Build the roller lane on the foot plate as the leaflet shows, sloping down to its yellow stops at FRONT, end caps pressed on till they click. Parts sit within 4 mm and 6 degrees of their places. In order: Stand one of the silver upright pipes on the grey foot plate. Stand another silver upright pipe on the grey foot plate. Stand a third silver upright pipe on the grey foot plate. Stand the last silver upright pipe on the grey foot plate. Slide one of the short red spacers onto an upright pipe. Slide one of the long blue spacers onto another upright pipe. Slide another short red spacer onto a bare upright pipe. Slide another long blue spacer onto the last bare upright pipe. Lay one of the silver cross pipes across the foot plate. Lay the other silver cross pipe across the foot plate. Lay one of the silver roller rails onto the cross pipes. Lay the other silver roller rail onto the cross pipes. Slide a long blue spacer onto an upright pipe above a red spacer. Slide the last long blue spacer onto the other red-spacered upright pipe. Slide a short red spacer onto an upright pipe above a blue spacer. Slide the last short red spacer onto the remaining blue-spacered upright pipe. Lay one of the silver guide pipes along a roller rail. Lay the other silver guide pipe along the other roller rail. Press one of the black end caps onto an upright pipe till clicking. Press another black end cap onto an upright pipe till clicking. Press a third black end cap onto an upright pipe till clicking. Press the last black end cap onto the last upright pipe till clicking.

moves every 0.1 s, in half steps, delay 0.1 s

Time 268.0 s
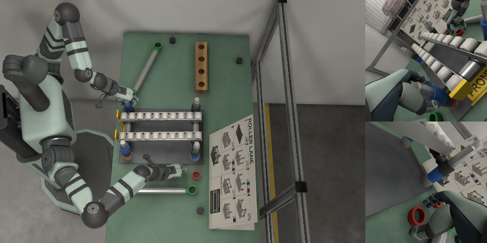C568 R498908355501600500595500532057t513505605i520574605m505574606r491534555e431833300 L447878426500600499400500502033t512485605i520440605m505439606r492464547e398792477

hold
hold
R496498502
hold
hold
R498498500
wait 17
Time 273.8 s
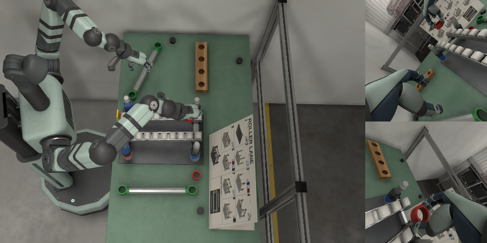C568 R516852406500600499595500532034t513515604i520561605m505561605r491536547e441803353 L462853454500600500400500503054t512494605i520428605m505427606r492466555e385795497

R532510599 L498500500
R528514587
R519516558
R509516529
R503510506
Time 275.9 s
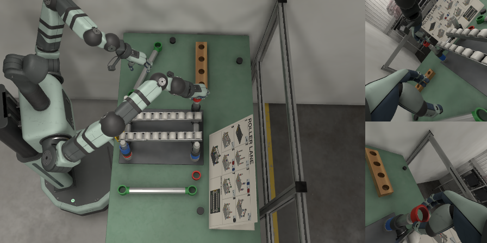C568 R523858425500600500595500532034t513515604i520561605m505561605r491536547e444811374 L462853454500600500400500503054t512494605i520428605m505427606r492466555e385795497

R496516496
R496518498
R496520498
R498522498
R498524496
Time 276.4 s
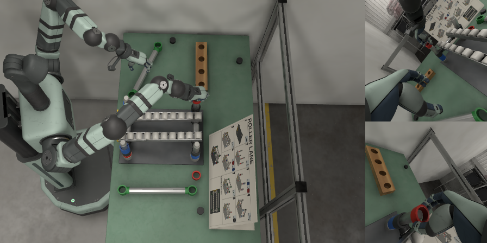C568 R523863424500600500595500532034t513515604i520561605m505561605r491536547e446812371 L462853454500600500400500503054t512494605i520428605m505427606r492466555e385795497

R498532496e515518488
R496538496
R498542496
R498540498
R496534498
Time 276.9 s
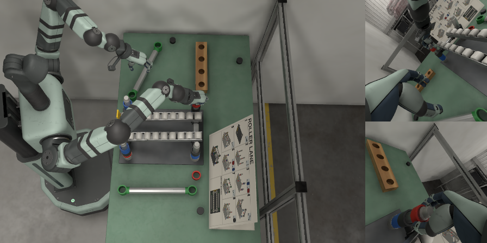C568 R523873424500600500595500532034t513515604i520561605m505561605r491536547e449816368 L462853454500600500400500503054t512494605i520428605m505427606r492466555e385795497

R496526498
R498518498
R498510498
hold
hold
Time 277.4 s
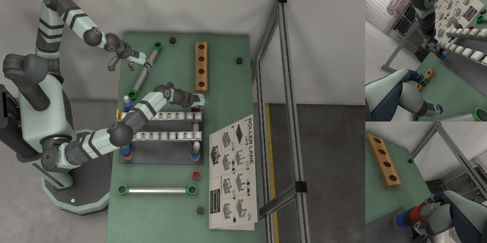C568 R523879424500600500595500532034t513515604i520562605m505561605r491536547e450818368 L462853454500600500400500503054t512494605i520428605m505427606r492466555e385795497

R498500498
hold
Rt501508499i499495499m500497499
R498498498t500503500i500498500m500499500
R498496498t500499500i500501500m500501500
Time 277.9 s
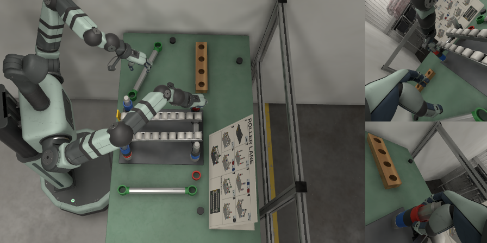C568 R523879424500600500595500532034t513515605i520562605m505561605r491536547e450818368 L462853454500600500400500503054t512494605i520428605m505427606r492466555e385795497

R498494498
R498492498t500499500i500501500m500501500
R498486498i500501500m500501500
R498472498t500497500i500503500m500503500
R498444496t500494500i500507500m500507500r500499502
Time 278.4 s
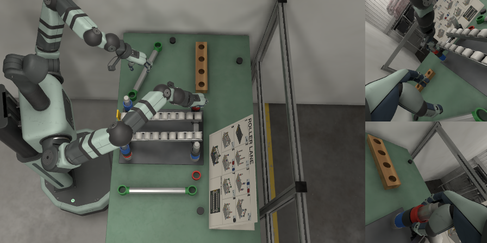C568 R523875424500600500595500532038t513513605i520564606m505563606r491536547e449817368 L462853454500600500400500503054t512494605i520428605m505427606r492466555e385795497

R497416494500498500500t500491500i500510500m500510500r500498505
R498400484t500494500r500498506
R498398468500496500500r500499505
R499414442500494500500r500500504
R500436415500494500500m500501500
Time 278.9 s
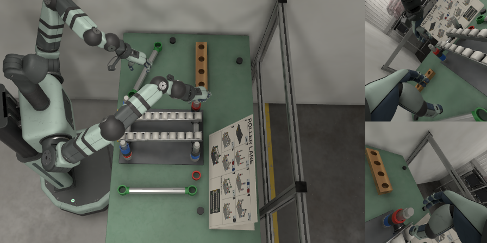C568 R523853419500600500594500535056t513505605i520574606m505573605r492534553e444810370 L462853454500600500400500503054t512494605i520428605m505427606r492466555e385795497

R500458397500496500500
R496478386500496500500r500500501e496488414
R494498384500494500500
R494512386500494500500
R497524390500494500500
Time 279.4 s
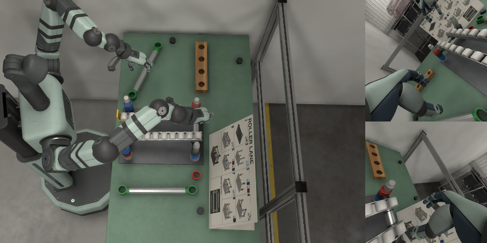C568 R523847388500600500592500540056t513505605i520574606m505574605r491534555e441804344 L462853454500600500400500503054t512494605i520428605m505427606r492466555e385795497

R498534396
R497552404498496500500
R498568412498494500500
R499580426500494500500
R499590440500494500500
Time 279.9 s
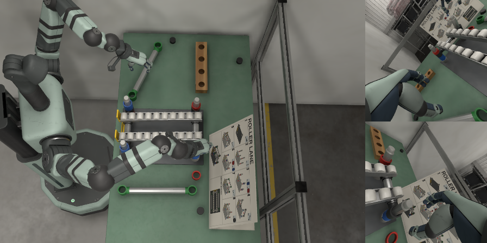C568 R523863362500600500590500544056t513505605i520574606m505574605r491534555e438812323 L462853454500600500400500503054t512494605i520428605m505427606r492466555e385795497

R499600456500494500500e509554455
R501604472e514556466
R500602482500496498500e515552476
R499592490
R495566495500498500500
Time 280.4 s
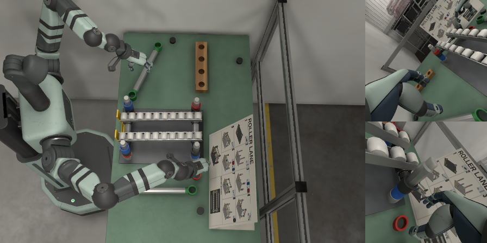C568 R524890354500600500588500548056t513505605i520574606m505574605r491534555e441825313 L462853453500600500400500503054t512494605i520428605m505427606r492466555e385795497

R496540496
R496516500
hold
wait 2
R498498500
hold
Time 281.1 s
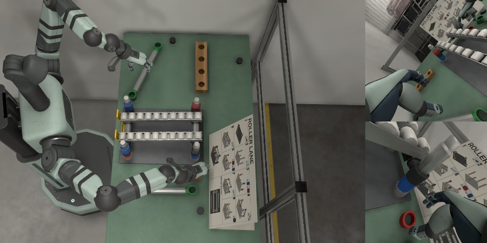C568 R524896354500600500587500549056t513505605i520574606m505574605r491534555e441828313 L462853453500600500400500503054t512494605i520428605m505427606r492466555e385795497

R498498504
hold
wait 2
R496504500
R496512498
R496526498
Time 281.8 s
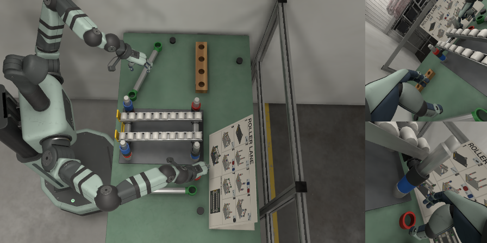C568 R523897354500600500587500549056t513505605i520574606m505574605r491534555e442828313 L462853453500600500400500503054t512494605i520428605m505427606r492466555e385795497

R498538498
R498544498
R498544498500500498500
R496532500
R496518500
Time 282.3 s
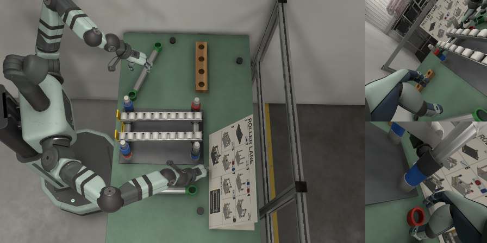C568 R524906354500600500587500549056t513505605i520574606m505574605r491534555e443832312 L462853453500600500400500503054t512494605i520428605m505427606r492466555e385795497

hold
R498500500
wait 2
Rt500503500i500498500m500496500 Lt500498500i499503500m500503500
Rt500507500i500494500m500493500 Li499502500m500502499
Rt500510500i500491500m500490500 Lt500492500i499504500m500504499r500500498
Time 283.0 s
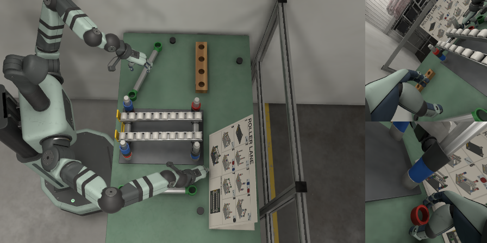C568 R523909353501600500587500549054t513506605i520573606m505572606r491534555e444833312 L462853453500600500400500503052t513493605i520429605m505429606r492466555e385795497

Rt500511500i500489500m500489500 Lt500499500i500501500m500501500r500501500
Rt500511500i500489500m500489500 Lt500497500i500502500m500502500r500501500
Rt500510500i500489500m500488500 Lt500502500i500499500m500499500r500500501
Rt500501499i499498499m500498499
Rt501508498i499497499m500498498r500500499 Lm500499500
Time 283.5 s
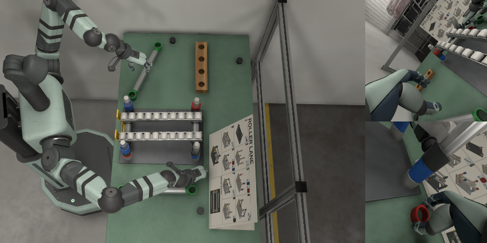C568 R523909354501600500587499549034t513514605i521561606m505560607r491534555e444833312 L462853453500600500400500503047t513490605i520431605m505431605r492467555e385795497

Rt501515496i499496498m500496497r500500497
Rt501516497i499494499
R498490500t501515497i499492498m500492498 L497504506
R498478500r500500498 L498516514500502500500
R498456500r500500498 L500534530500508500500
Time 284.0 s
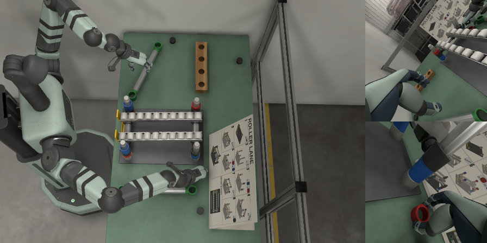C568 R523908353501600500587499549033t513516604i520562605m505561605r492534553e443832312 L462854454500600500400500503048t512491605i520430605m505430605r492466555e385796498

R498430502500504500500r500500498 L501554546500516498500
R498408504500506500500e489466505 L501572560498520498500
R497396506498508500500i499492499r500500498e489460511 L500584570498522500500
R497390508498508500500 L501588572500524500500
R497390512500508500500 L500590570500526500500
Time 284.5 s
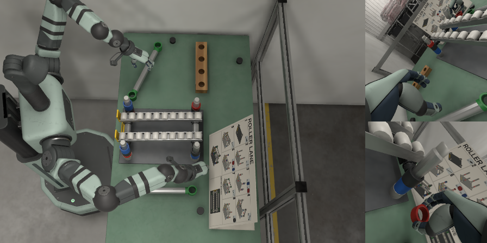C568 R524889354501600500589499545033t513516604i520562605m505560605r492534550e440825313 L463869467500600499401500517048t512491605i519430605m505430605r492466555e384806511

R496392517500510500500r500501498 L500590564500524500500
R496392521500510500500 L501584558500522498500e495566541
R495402529500508500500 L499568544500518498500e499554528
R493420541500508500500 L499548526500510500500
R492448555500508500500t500515497r500501499 L499526510
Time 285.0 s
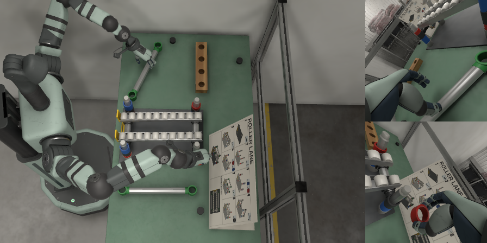C568 R523859360501600500593499537033t513516604i520562606m505560605r492535548e437809324 L463894484500600499408500538048t512491605i519430605m505430605r492466555e382825524

R492476569500506500500 L498510502
R493500563500504500500
R495514543500502500500 L498498498
R496514521
R496508504
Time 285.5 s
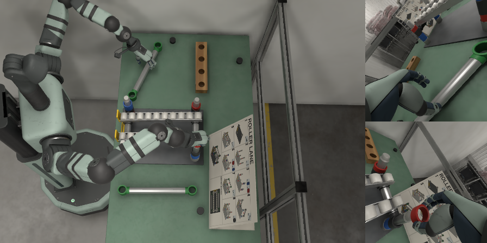C568 R522856375500600499594500533033t512516604i520562606m505561605r491536547e439807332 L463896485500600499408500539048t512491605i519430605m505430605r492466555e382825524

hold
hold
hold
R500502498
R500506496
R499510494
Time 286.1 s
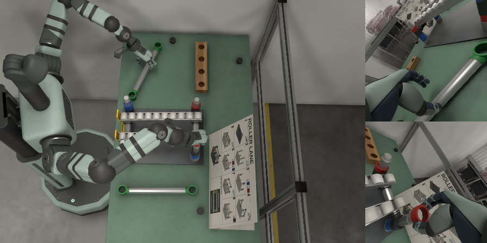C568 R522857375501600500594500533033t512516604i520562606m505561605r491536547e439807331 L463896484500600499408500539048t512491605i519430605m505430605r492466555e382825524

R499512494
R498514496
R498516496
R498518498
R498520498
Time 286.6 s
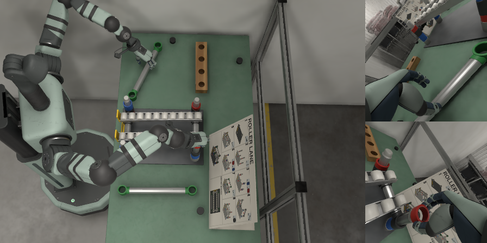C568 R522861374501600500594500533033t512516604i520562606m505561605r491536547e440809330 L463896484500600499408500539048t512491605i519430605m505430605r492466555e382825524

R498520498
R496522500e509516495
R496530500
R498538498t502514497
R498542496
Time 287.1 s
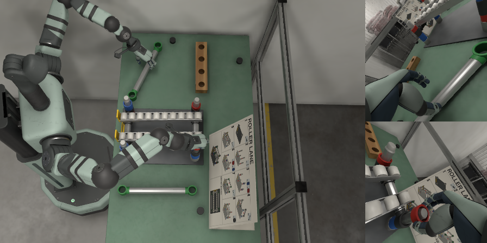C568 R522868374500600500594500533033t512516604i520562606m505561605r491536547e442813327 L463896484500600499408500539048t512491605i519430605m505430605r492466555e382825524

R498540496
R498534498
R498526500
R498518500
R498510500
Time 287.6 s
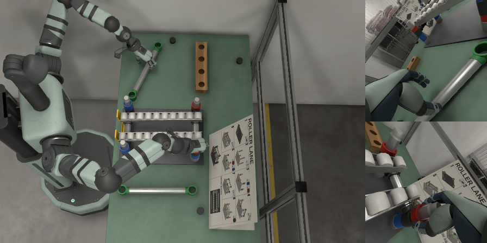C568 R522878374500600500594500533033t513516604i520562606m505560605r491536547e443816326 L463896484500600499408500539048t512491605i519430605m505430605r492466555e382825524

hold
hold
R498498498
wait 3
L496506498
Rt500515497 L494514497
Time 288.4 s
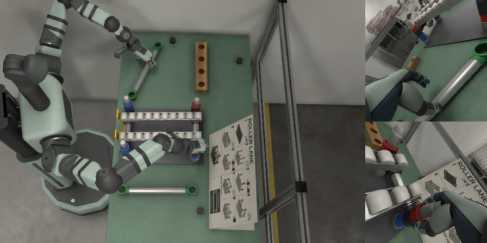C568 R522879374500600500594500533033t513516604i520562606m505560605r491536547e443816326 L463896484500600499408500539048t512491605i519430605m505430605r492466555e382826524

L494524497
L494534497
L496542496502502500500
L496540498
L496530498
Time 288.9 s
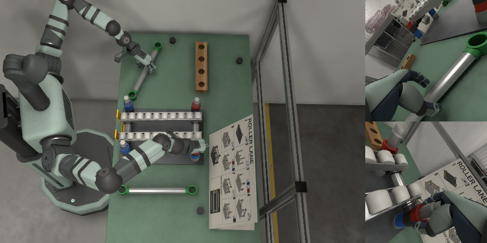C568 R522879374500600500594500533033t513516604i520562606m505560605r491536547e443816326 L462906484500600500408499539048t512491605i519430605m505430605r492466555e384829525

L496518498
L498508498
hold
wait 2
Rt500507499i500496499m500496499 Lt500497500i500503500m500503500
Rt500501500i500499500m500499500 Lt500494500i500507500m500507500
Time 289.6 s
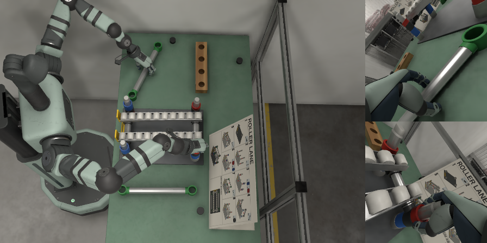C568 R522879374500600500594500533033t513516604i520562606m505560605r491536547e443816326 L462909484500600500408500539048t512491605i519430605m505430605r492466555e385830525

Rt500499500i500501500m500501500 Lt500491500i500510500m500510500
L498498500t500489500i500511500m500511500
Rt500499500i500501500m500501500 Lt500489500i500511500m500511500
Ri500502500m500501500 Lt500489500i500511500m500512500
Rt500495500i500505500m500506500 Lt500495500i500501500m500501500
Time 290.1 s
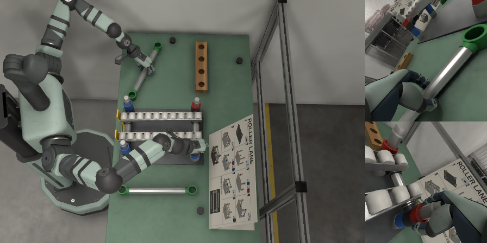C568 R522879374500600500594500533037t513513604i520563606m505562606r491536547e443816326 L462908484500600500408500539024t512480605i520443606m505443606r492466555e385830525

Rt500493500i500508500m500510500r500499504 Lt501490497i500503498m500503498r500500499
Rt500493500i500508500 Lt502481494i499507497m500506496r500500497
Rt500496500r500499504 Lt502476491i499511496m500510495
Rr500499505 Lt502478492
Lt502477492i498514496m499513495r500500498
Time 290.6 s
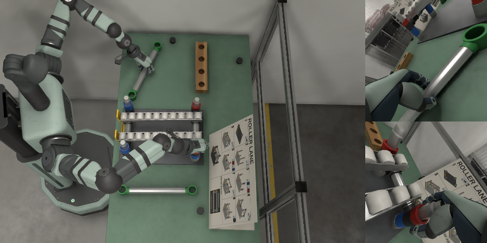C568 R522879374500600500594500533053t513506604i520572606m505572606r492535551e443816326 L462909484500600500408500539022t513477605i520443605m506443605r492466553e385830525

R498492498r500499504 L498492498r500500498
R498480498r500500502 L500482498r500500498
R498460500 L500466498500502498500
R496434500 L498448496500508500500m499512496r500500498
R492414497500492500500 L497430492500516500500
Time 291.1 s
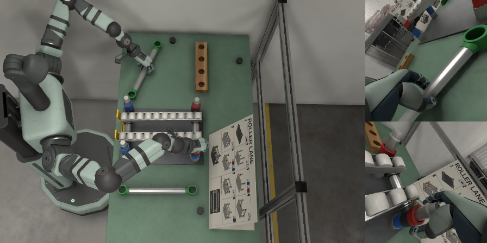C568 R522873374500600500594500533054t513506604i520572606m505572606r492534555e442813327 L462904484500600500409500541021t513478605i520444605m505444605r492466550e383827524

R485410492500478500500 L503416488500526500500
R475428479500468500500 L508410479500534500500i499513496r500499498e506472485
R464458464500466500500 L510410469500536500500e516468478
R454488453500464500500 L515414458500536500500
R450514452500464500500e477524438 L520416447500536500500
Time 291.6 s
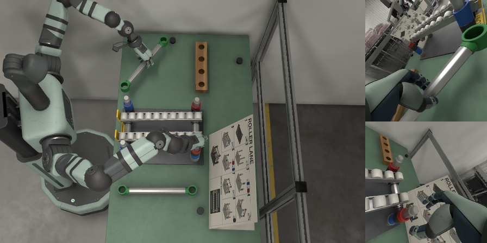C568 R516855369501600500584499554054t513506604i520573606m505572606r492534555e434809320 L464882479500600500423500564021t513478605i520444605m505444606r492465548e384818520

R450532452500464500500 L523420439500536500500r500499499
R448540456500464502500 L524428433500538500500
R449544458500462502500 L524436427500538500500
R451548460500462500500 L524442427500536500500
R453550461500464500500 L525446424500536500500
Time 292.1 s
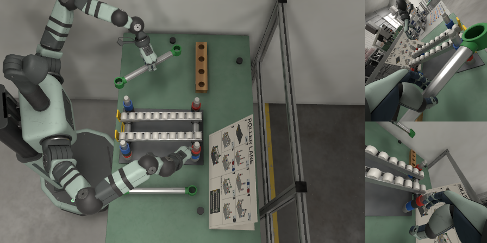C568 R503865357501600500560499580054t513506604i520573606m505572606r492534555e427818304 L471862461500600500450500587021t513478605i521444605m505444606r492464547e396808505

R453552461500464502500 L529450418500536498500
R453552461500464502500 L530456416500536498500
R453554461500464500500 L531460418500536500500
R455552461500462500500 L527470420500536500500
R455552461500462500500 L523486425498532500500
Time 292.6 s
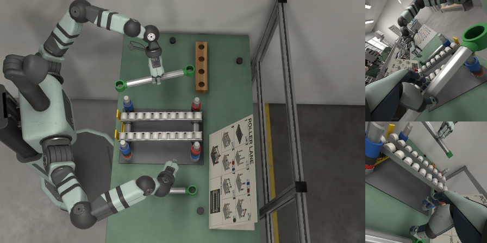C568 R491880346501600501530499596054t513506604i520573606m505572606r492534555e422826296 L480850439500600501483499598021t513478605i521444605m505444606r492464547e411805484

R458552467498466500500 L519504439498526500500
R460552472498468500500 L513522456500520498500
R468544482500476500500 L507530473500512498500
R478534488500486500500 L501528490
R487522493 L498516498
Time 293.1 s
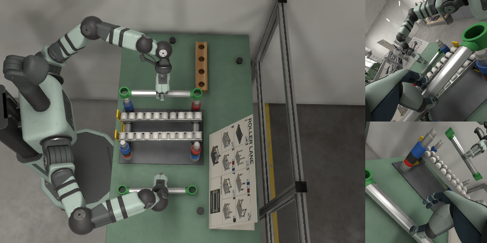C568 R481894337500600501502499600054t513506604i520573606m505572606r492534555e421829294 L485855425500600500502500600021t513478605i521444605m505444606r492464547e419809474

R494510499
hold
L496498502500502500500
hold
hold
